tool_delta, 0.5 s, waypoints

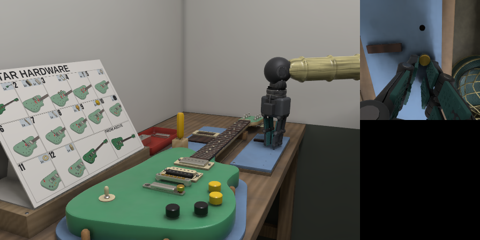R 311 347 1114, 0 100 0, 70 0 -72, 16. Base. Camera 379, 0 24 97, 100 0 0

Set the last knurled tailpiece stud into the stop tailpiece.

R495500441500501501495 B500500500
